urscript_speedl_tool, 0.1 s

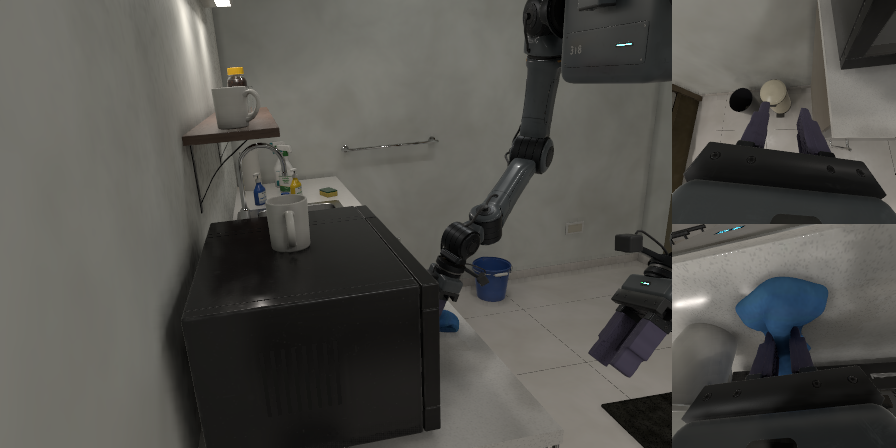R 183 574 1017, -38 93 1, 17 8 -98, 20. L 344 389 543, -67 70 -26, -3 31 95, 40. Base. Camera 1509, -2 30 95, 100 8 0

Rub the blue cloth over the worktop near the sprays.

speedl(in_tool([0.015, -0.058, 0.012, 0.17, -0.04, -0.04]), a=5) # right
rq_move(223) # right
speedl(in_tool([0.000, 0.000, 0.000, 0.00, 0.00, 0.00]), a=5) # left
rq_move(147) # left
set_base([0.000, 0.000, 0.00])
